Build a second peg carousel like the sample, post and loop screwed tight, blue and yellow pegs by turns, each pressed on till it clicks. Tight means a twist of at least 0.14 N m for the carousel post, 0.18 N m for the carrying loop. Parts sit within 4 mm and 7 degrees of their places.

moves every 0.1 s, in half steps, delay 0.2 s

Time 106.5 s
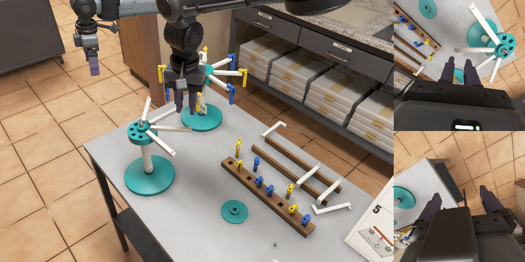C544 R408648487491600496460500592094e493606530 L500635406500600501404500527026e549536361

L618532469500522500500
L617536473500522500500
L618540477501522498500
L616544483499524498500
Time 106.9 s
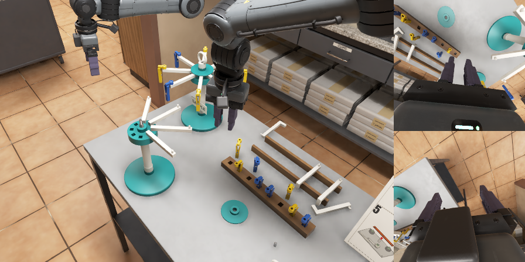C544 R408648487491600496460500592094e493606530 L526642399499600501410499543026e574540354

L614546489500524500500
L612550494500522500500
L613554499500520500500
L610558504500520500500
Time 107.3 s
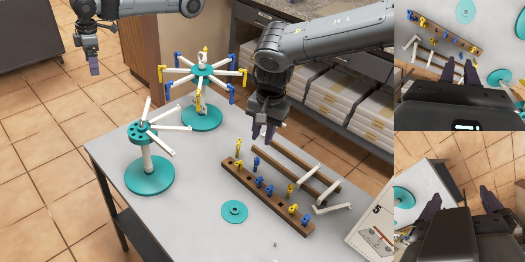C544 R408648487491600496460500592094e493606530 L551653397500600500418500558026e598543355

L609562506500522500500
L603568510499520502500
L596574514499518502500
L579580515500516500500
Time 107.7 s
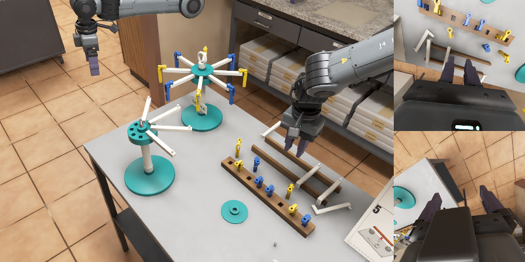C544 R408648487491600496460500592094e493606530 L575667399501600500428500570026e614543359

L557578513500514500500e471546498
L529560509499510502500
L517544507
L502526501
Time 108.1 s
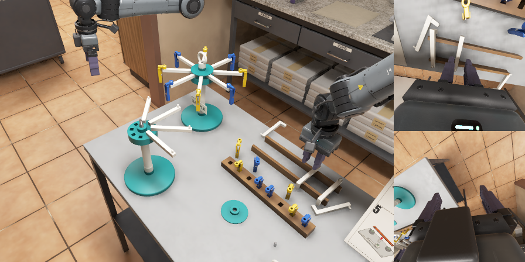C544 R408648487491600497460500592094e493606530 L588682401501600500436501577026e609551358

L498512499e499510502
L500506500e505508504
L502504501e508504502
Le502502501
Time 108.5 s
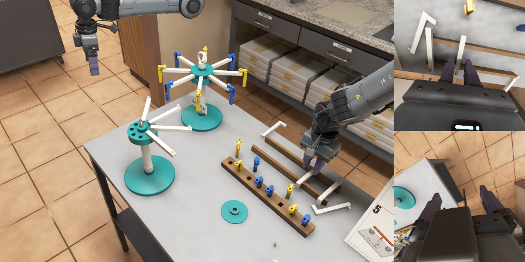C544 R408648487491600497460500592094e493606530 L589686402500600500436501577026e608554359

hold
hold
L499512502
L499524502502502501500
